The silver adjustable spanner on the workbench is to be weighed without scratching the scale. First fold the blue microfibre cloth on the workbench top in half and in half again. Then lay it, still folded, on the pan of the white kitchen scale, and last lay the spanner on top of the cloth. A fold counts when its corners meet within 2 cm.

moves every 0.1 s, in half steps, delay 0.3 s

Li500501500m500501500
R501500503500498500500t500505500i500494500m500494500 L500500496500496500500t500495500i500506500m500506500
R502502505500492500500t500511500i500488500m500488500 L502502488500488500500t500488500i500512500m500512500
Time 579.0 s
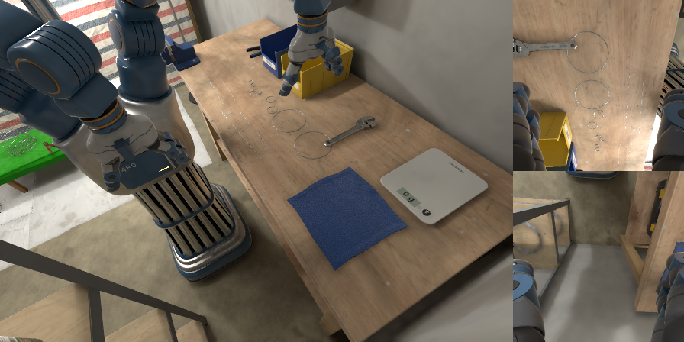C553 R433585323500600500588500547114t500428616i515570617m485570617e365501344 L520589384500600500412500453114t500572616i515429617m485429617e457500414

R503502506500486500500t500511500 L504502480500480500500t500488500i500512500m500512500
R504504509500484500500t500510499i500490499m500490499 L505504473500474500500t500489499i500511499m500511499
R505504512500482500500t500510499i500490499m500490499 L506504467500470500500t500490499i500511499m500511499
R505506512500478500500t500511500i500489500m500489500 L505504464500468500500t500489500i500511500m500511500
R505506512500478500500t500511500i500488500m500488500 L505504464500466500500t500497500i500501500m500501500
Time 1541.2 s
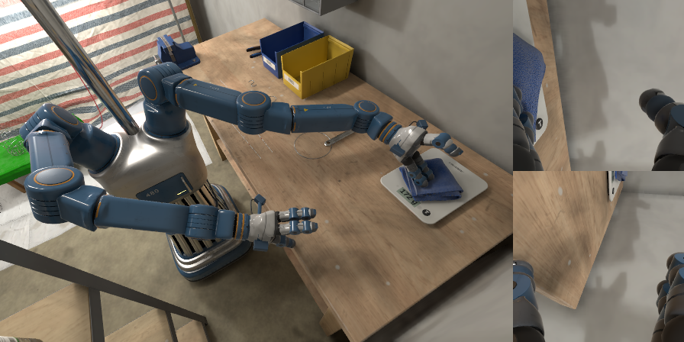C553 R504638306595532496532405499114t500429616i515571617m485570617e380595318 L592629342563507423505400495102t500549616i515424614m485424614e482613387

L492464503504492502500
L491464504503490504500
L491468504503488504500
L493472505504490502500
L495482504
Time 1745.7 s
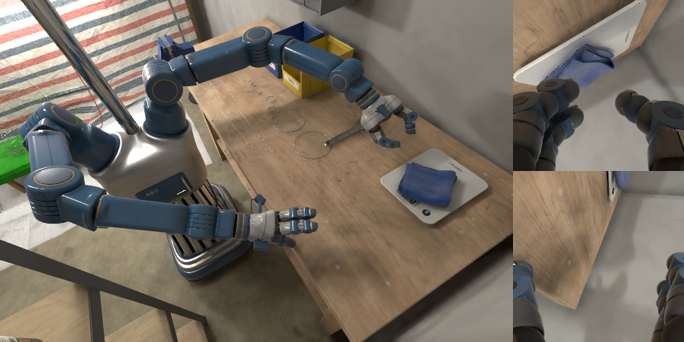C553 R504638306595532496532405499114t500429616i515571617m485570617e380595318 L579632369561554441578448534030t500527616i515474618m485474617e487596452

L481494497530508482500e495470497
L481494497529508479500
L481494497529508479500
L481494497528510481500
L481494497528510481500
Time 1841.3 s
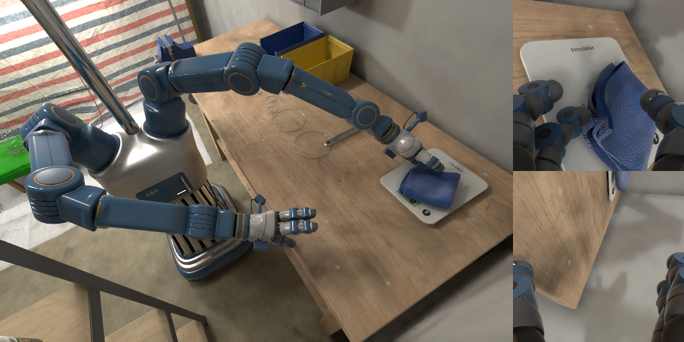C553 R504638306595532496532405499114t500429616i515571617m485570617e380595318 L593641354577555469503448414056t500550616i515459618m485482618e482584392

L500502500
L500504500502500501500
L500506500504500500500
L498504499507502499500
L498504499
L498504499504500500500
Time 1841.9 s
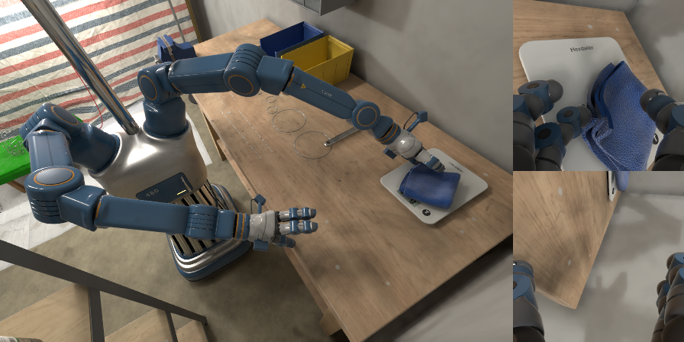C553 R504638306595532496532405499114t500429616i515571617m485570617e380595318 L593642354577556470503449414056t500550616i515459618m485482618e481585391

L500506500506500501500
L498506499506500501500
L500504500504500500500
L500504500504500500500
L500504500
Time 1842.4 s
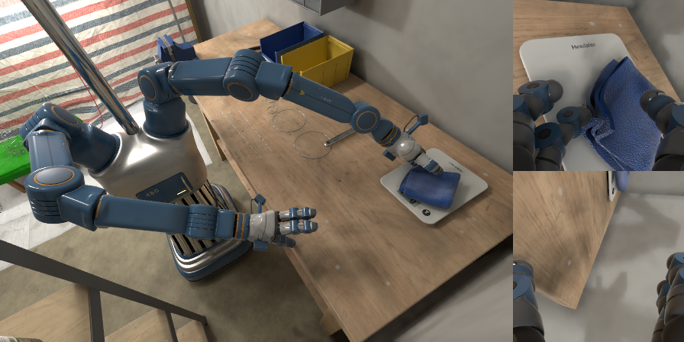C553 R504638306595532496532405499114t500429616i515571617m485570617e380595318 L593644354577558473503454411056t500550616i515459618m485482618e481587389

hold
hold
L499494502503500499500
L499492502
L499492502504498500500
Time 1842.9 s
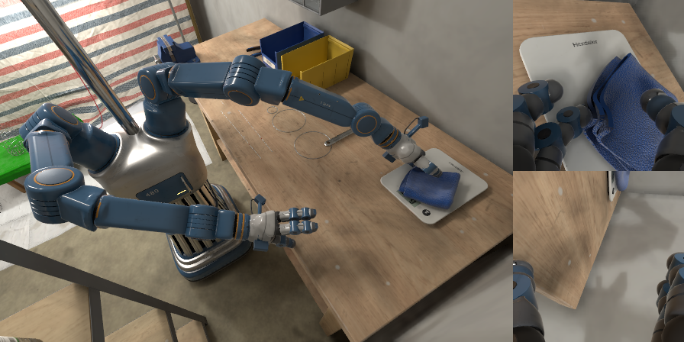C553 R504638306595532496532405499114t500429616i515571617m485570617e380595318 L593645354577559474503457410056t500550616i515459618m485482618e480588387

L499490502504498500500
L500490500504500500500
L501492503504500500500
L499496502
hold
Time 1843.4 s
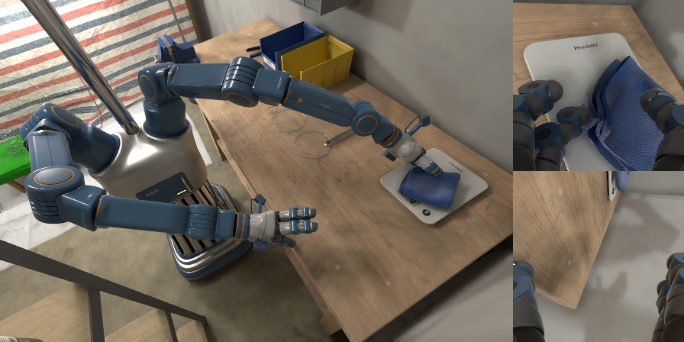C553 R504638306595532496532405499114t500429616i515571617m485570617e380595318 L593643354577559477503460409056t500550616i515459618m485482618e479588386

hold
hold
Lt500487500
Lt500494503
Lt500495503
Lt500495503
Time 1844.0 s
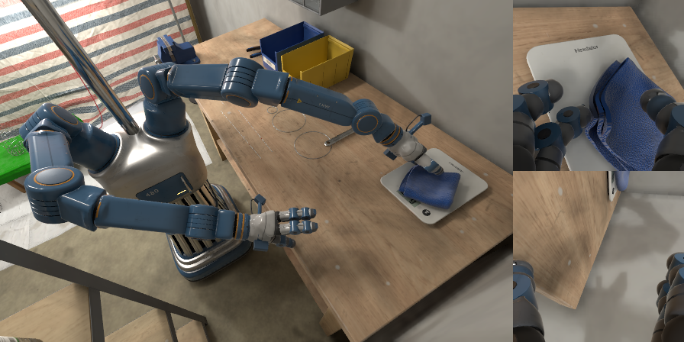C553 R504638306595532496532405499114t500429616i515571617m485570617e380595318 L593642354577560478503461408055t500548616i515459618m485482618e479588385

Lt500493502
Lt500492501
Lt500490501
Lt500490500
Lt500489499
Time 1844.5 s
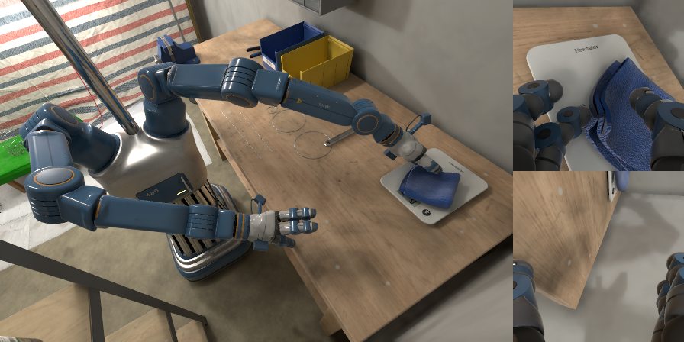C553 R504638306595532496532405499114t500429616i515571617m485570617e380595318 L593642354577560478503461408045t500538620i515459618m485482618e479588385

Lt500488498
Lt500488498
Lt500489497
Lt500490497
hold
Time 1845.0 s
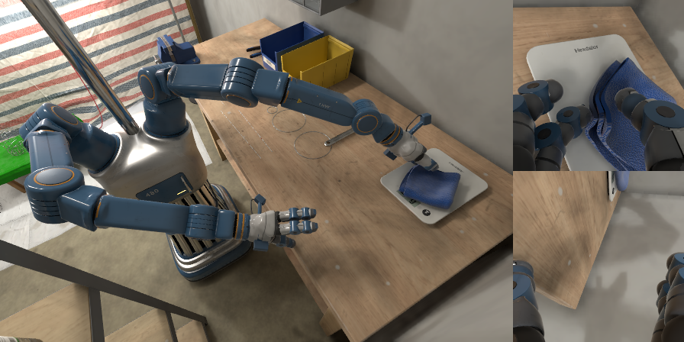C553 R504638306595532496532405499114t500429616i515571617m485570617e380595318 L593642354577560478503461408030t500523619i515459618m485482618e479588385

hold
hold
hold
hold
hold
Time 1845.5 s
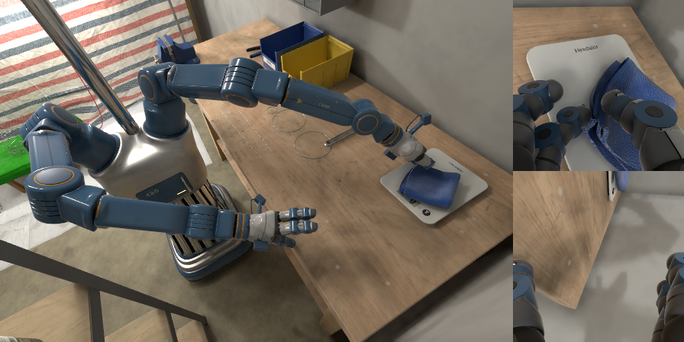C553 R504638306595532496532405499114t500429616i515571617m485570617e380595318 L593642354577560478503461408021t500514616i515459618m485482618e479588385

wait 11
Lt500506500
hold
hold
Lt500506499
Lt500506499
Lt500507500
Lt500509501
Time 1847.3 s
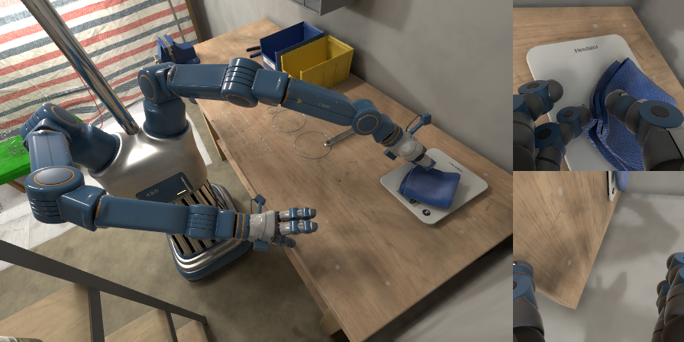C553 R504638306595532496532405499114t500429616i515571617m485570617e380595318 L593642354577560478503461408025t500519616i515459618m485482618e479588385

Lt500510501
Lt500510501
Lt500510500
Lt500510500
Lt500510500
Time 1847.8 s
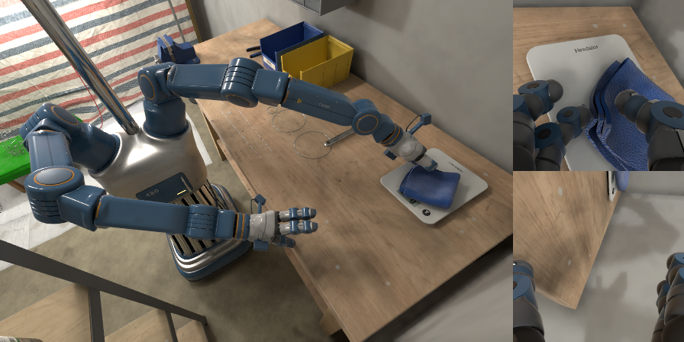C553 R504638306595532496532405499114t500429616i515571617m485570617e380595318 L593642354577560478503461408036t500530616i515459618m485482618e479588385

Lt500509500
L500500504
L502504510
L502504513503500499500
L503504515
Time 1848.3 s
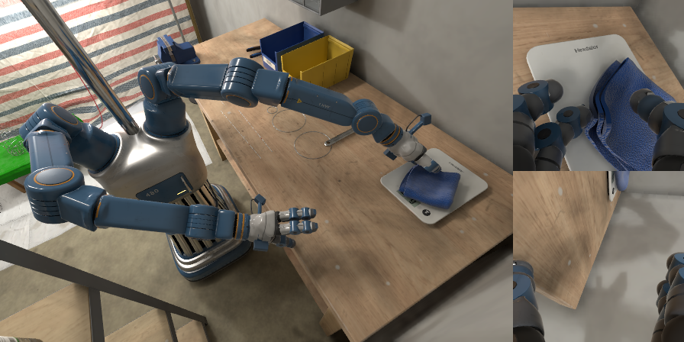C553 R504638306595532496532405499114t500429616i515571617m485570617e380595318 L593642354577560478503461408049t500543616i515459618m485482618e479588385

L503504515
L502502517
L501502516
L501500516
L498498517
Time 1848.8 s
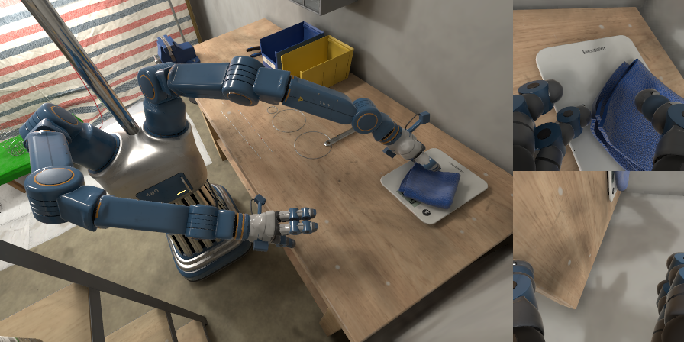C553 R504638306595532496532405499114t500429616i515571617m485570617e380595318 L594643358577560478503462407052t500545616i515459618m485482618e480588387

L496496516
L494494515
L493496512
hold
L499498502
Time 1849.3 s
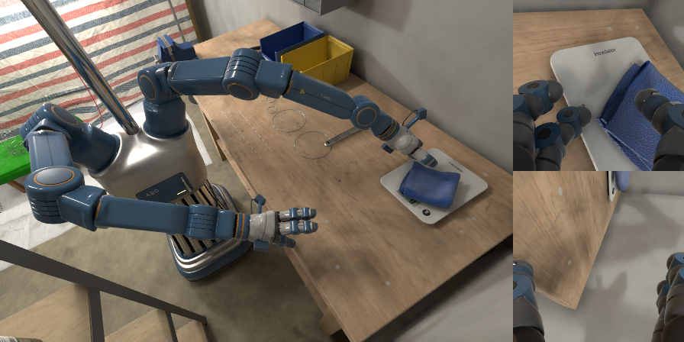C553 R504638306595532496532405499114t500429616i515571617m485570617e380595318 L593643362577560478503462407052t500545616i515459618m485482618e480584390

hold
hold
L496480503500502500500
L493464505501506498500
L489468503505516496500
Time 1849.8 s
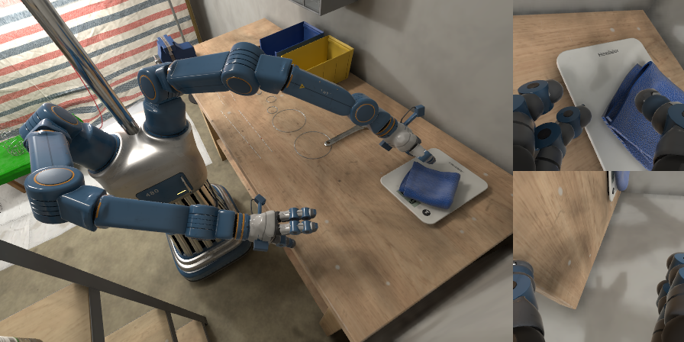C553 R504638306595532496532405499114t500429616i515571617m485570617e380595318 L593643363577560478503462407052t500545616i515459618m485482618e480582391

L488484498507526495500
L489494494510532494500
L489498492511534492500
L487498491512534490500
L487498491511534492500
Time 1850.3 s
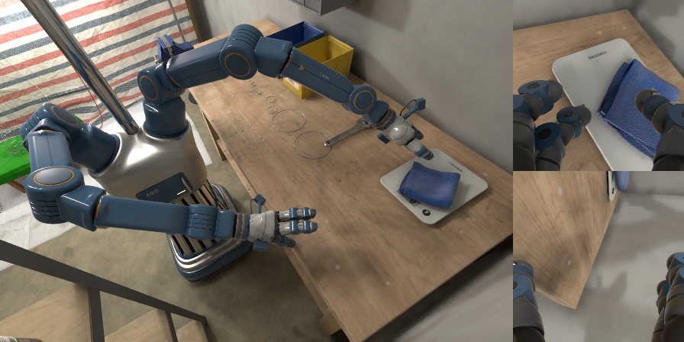C553 R504638306595532496532405499114t500429616i515571617m485570617e380595318 L590637363575558468486467407052t500545616i515459618m485482618e482575401

L487498491509534491500
L487502491509534491500
L489502492511536492500
L489500492511534492500
L489500492509532491500
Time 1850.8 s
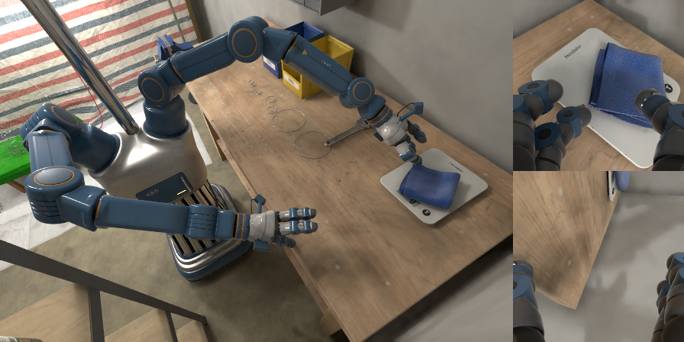C553 R504638306595532496532405499114t500429616i515571617m485570617e380595318 L587637360567557451454480413052t500545616i515459618m485482618e485576415

L489500492508530493500
L491500495507522495500
L493502496504514497500
L496500498501508498500
hold
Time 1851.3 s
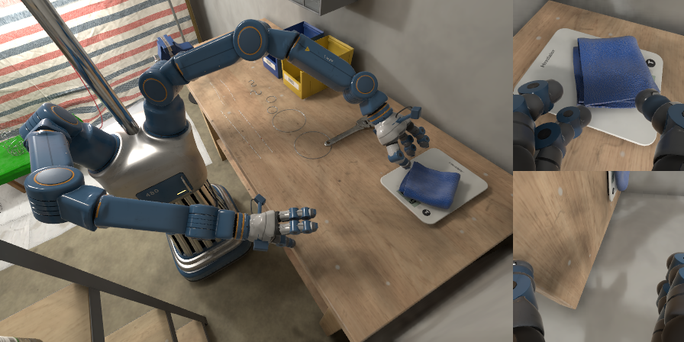C553 R504638306595532496532405499114t500429616i515571617m485570617e380595318 L584638358555557440431491428052t500545616i515459618m485482618e487579420

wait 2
Lt500495500i500488500m500494500
hold
Li500488500
Li500491500m500495500
Li500493500m500495500
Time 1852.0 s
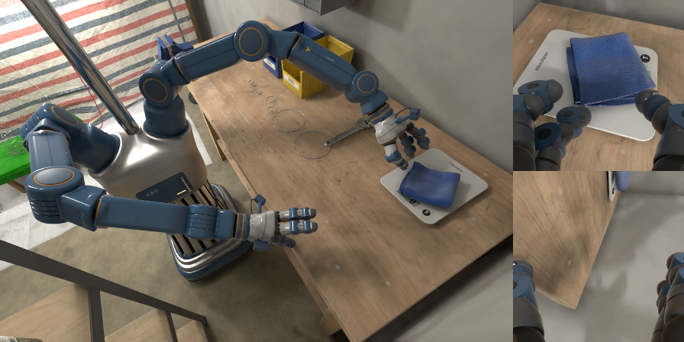C553 R504638306595532496532405499114t500429616i515571617m485570617e380595318 L584638358553557438428492431053t500544616i515455618m485480618e488580420

Li500494500m500494499
Li500495500m500494500
Li500495500m500493500
Li500496500m500492501
Li500496500m500492501
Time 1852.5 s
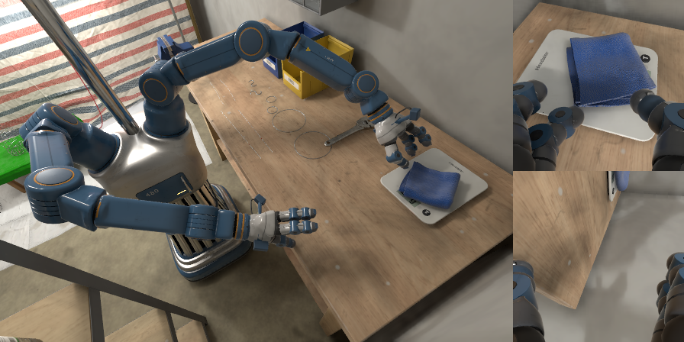C553 R504638306595532496532405499114t500429616i515571617m485570617e380595318 L584638358553557438428492431059t500540616i515443618m485473617e488580420

Li500496500m500492500
Li500496500m500492500
Li500496499m500493499
Li500496499m500494499
Li500496499
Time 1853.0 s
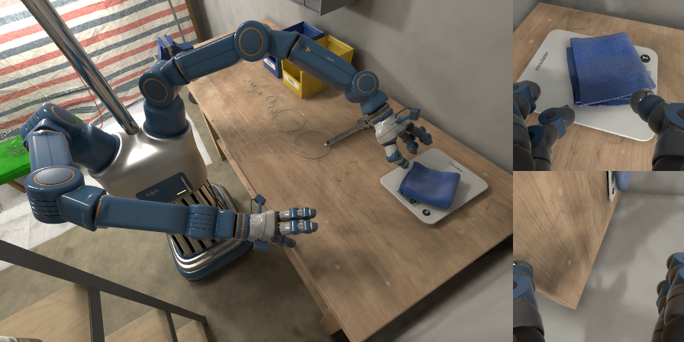C553 R504638306595532496532405499114t500429616i515571617m485570617e380595318 L584638358553557438428492431067t500540616i515437618m485464618e488580420

hold
Li500497499
Li500497499m500499500
L500500500i500497499
L503506499498500504500
L505514498495502504500i500498499
L506520497492502507500i500498499
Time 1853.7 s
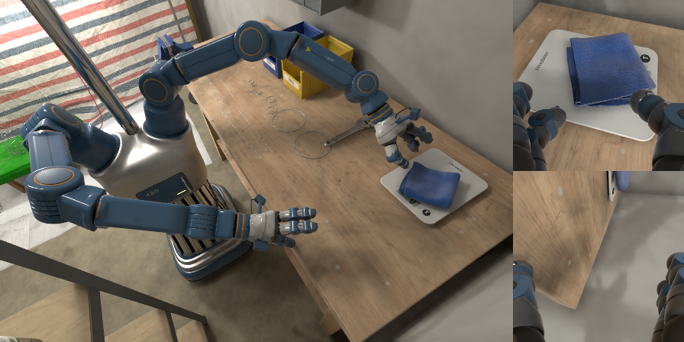C553 R504638306595532496532405499114t500429616i515571617m485570617e380595318 L584638358554557438428492431074t500540616i515431617m485457617e488580420

L508524497491502509500
L508520497492502507500i500499500
L508516497493502505500i500499500
L504508500i500499500
L500502500i500499500
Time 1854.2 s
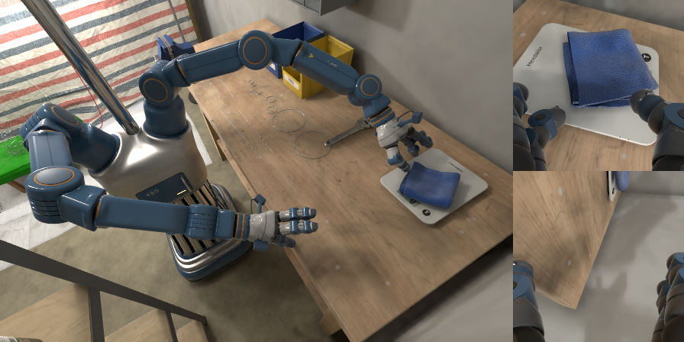C553 R504638306595532496532405499114t500429616i515571617m485570617e380595318 L585643357549557434428484433075t500540616i515428616m485457617e490589418

hold
hold
L501504498
L502506496498500499500
L499506493
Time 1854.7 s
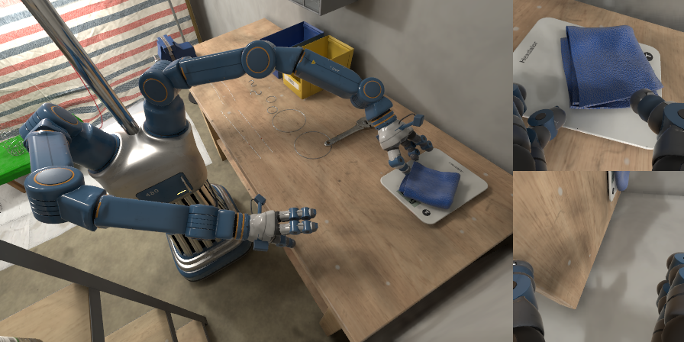C553 R504638306595532496532405499114t500429616i515571617m485570617e380595318 L586644356548556432428481434076t500540616i515426616m485457617e490592418

L499502493
L498500490
L498498490
L498498490
L498498490
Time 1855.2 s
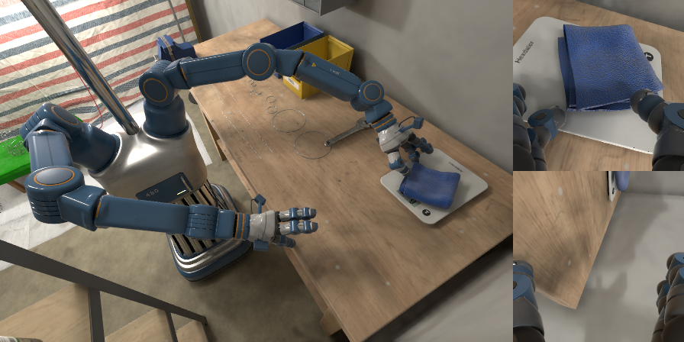C553 R504638306595532496532405499114t500429616i515571617m485570617e380595318 L586645355548555432428481434076t500540616i515426616m485457617e490594416

L498496490
L498494490
L496494491
L496494491
L496492491
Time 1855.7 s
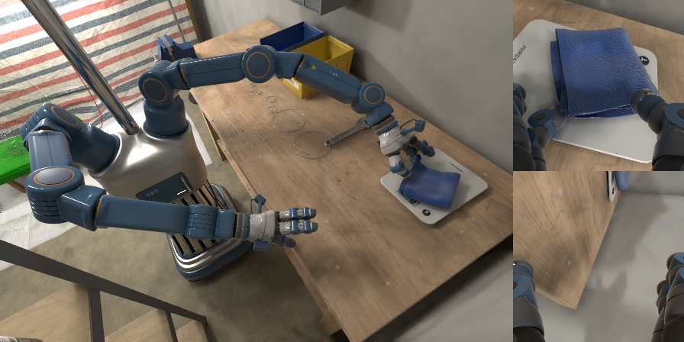C553 R504638306595532496532405499114t500429616i515571617m485570617e380595318 L586645352548555432428481434076t500540616i515426616m485457617e490594414

L496492491
L495496493
L495498493
L495500493
L495500493
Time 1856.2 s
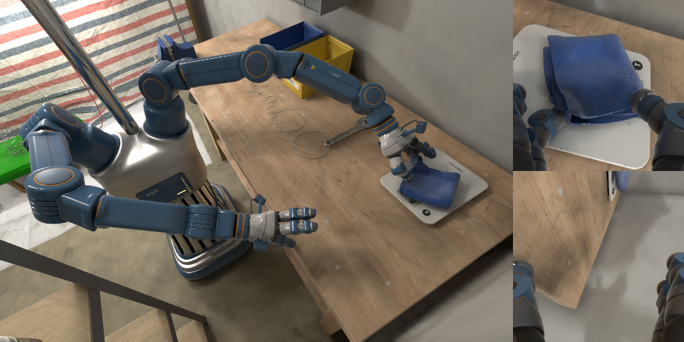C553 R504638306595532496532405499114t500429616i515571617m485570617e380595318 L585643349548555432428481434076t500540616i515426616m485457617e490592413

L496500495
hold
hold
L500500500
hold
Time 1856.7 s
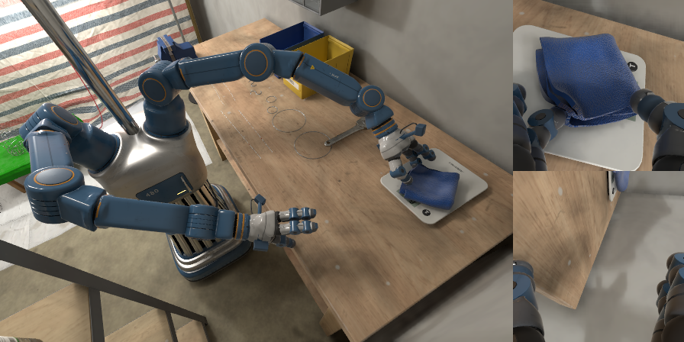C553 R504638306595532496532405499114t500429616i515571617m485570617e380595318 L584644348548555432428481434076t500540616i515426616m485456617e489591413

hold
L498500499504500497500
L498502499507498495500
L498504499509498491500
L498506499513498489500
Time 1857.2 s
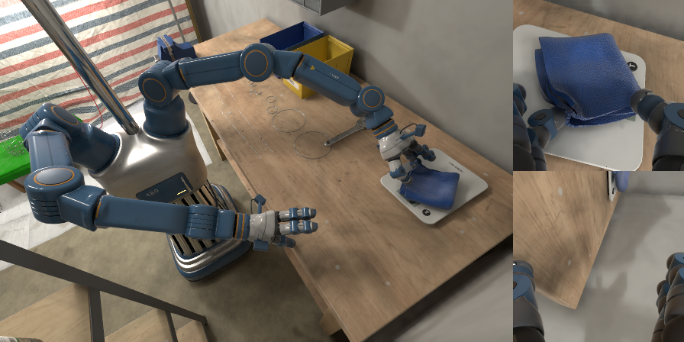C553 R504638306595532496532405499114t500429616i515571617m485570617e380595318 L584644348548555432428481434076t500540616i515426616m485456617e489591413

L497506496516498486500
L497506496519498485500
L497508496519498485500
L496506498515498488500
L496504498510498489500
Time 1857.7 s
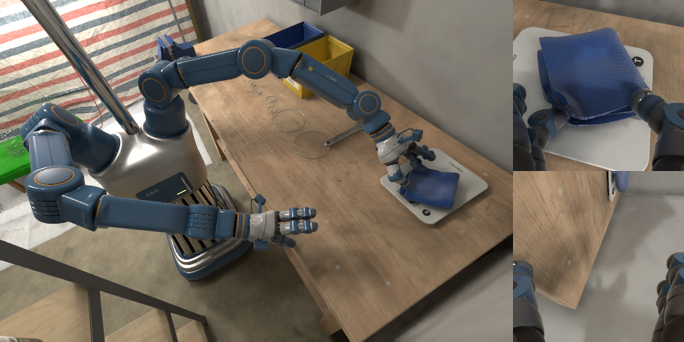C553 R504638306595532496532405499114t500429616i515571617m485570617e380595318 L583645347555558440428497431076t500540616i515427616m485456617e488587411

L498502499508498493500
L498502499505500496500
hold
hold
hold
